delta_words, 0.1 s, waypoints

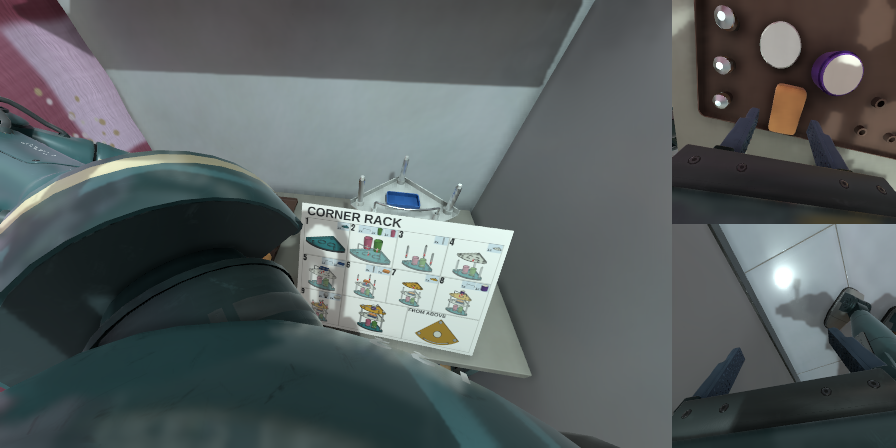R 236 942 -374, 3 100 -1, -94 3 34, 110. L -241 518 396, 0 100 0, 11 0 99, 64. Base. Head 52 46. Camera 1385, 0 72 70, 100 0 0

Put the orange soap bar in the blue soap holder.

R right 0 tipaway 0 L down 6 away 2 B499500500 E498500
